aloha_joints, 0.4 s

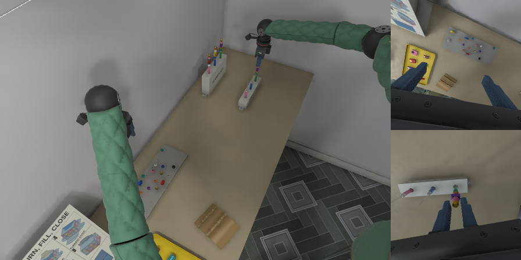R joints 55 84 -73 63 95 -71 157, 585 -1006 173, 1 0 -100, -1 -100 0, 20. L joints 71 0 -51 70 56 -116 55, 888 -150 421, 0 0 -100, 0 -100 0, 110. Torso joints 835. Base. Camera 501 206 1123, 22 -56 -80, -94 -33 -2
[1.245, 0.004, -0.896, 1.226, 0.971, -2.028, 0.960, 1.00, 0.953, 1.472, -1.275, 1.095, 1.664, -1.245, 2.748, 0.18, 0.835, 0.000, 0.000, 0.000]

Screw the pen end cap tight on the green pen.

[1.245, 0.004, -0.896, 1.226, 0.971, -2.028, 0.960, 1.00, 0.917, 1.469, -1.232, 1.091, 1.663, -1.253, 1.871, 0.18, 0.835, 0.000, 0.000, 0.000]
